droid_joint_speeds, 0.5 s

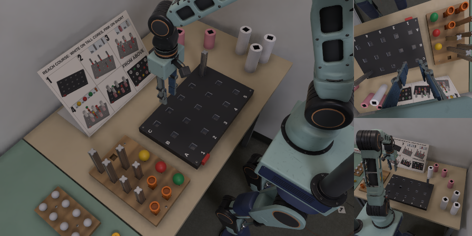R joints -15 18 2 111 -1 51 18, 448 128 230, 0 0 -100, -1 100 0, 36. Torso joints 399. Camera 84 574 929, 33 -46 -82, -80 -59 0

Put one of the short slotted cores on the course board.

[-0.41, 0.22, 0.10, -0.17, -0.07, -0.05, 0.55, 0.74, 0.000]
